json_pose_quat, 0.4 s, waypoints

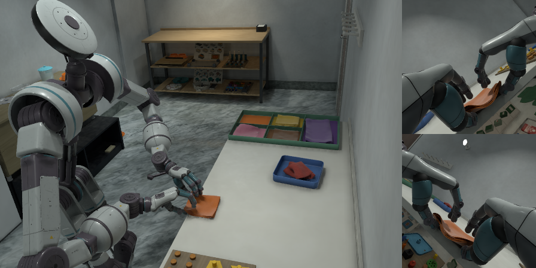R 451 6 31, 65 27 -71, 66 27 70, 32, tips 21 32 153, 30 84 154, 6 85 154. L 459 97 31, 60 -37 -71, -60 37 -71, 34, tips 22 -30 153, 30 -84 155, 6 -85 155. Base. Camera 832 -1210 1024, -21 87 -45, 98 20 -7
{"right": {"position": [0.451, 0.006, 0.031], "rotation": [0.212, 0.515, 0.768, 0.316], "gripper": 0.032, "thumb": [0.021, 0.032, 0.153], "index": [0.030, 0.084, 0.154], "middle": [0.006, 0.085, 0.154]}, "left": {"position": [0.459, 0.097, 0.031], "rotation": [0.186, -0.449, 0.807, -0.335], "gripper": 0.034, "thumb": [0.022, -0.030, 0.153], "index": [0.030, -0.084, 0.155], "middle": [0.006, -0.085, 0.155]}, "base": [0.000, 0.000, 0.000]}

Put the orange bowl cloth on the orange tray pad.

{"right": {"position": [0.451, 0.003, 0.032], "gripper": 0.016, "thumb": [0.022, 0.041, 0.153], "index": [0.030, 0.075, 0.154], "middle": [0.006, 0.076, 0.154]}, "left": {"position": [0.460, 0.099, 0.032], "gripper": 0.014, "thumb": [0.021, -0.042, 0.153], "index": [0.030, -0.076, 0.155], "middle": [0.006, -0.076, 0.155]}}
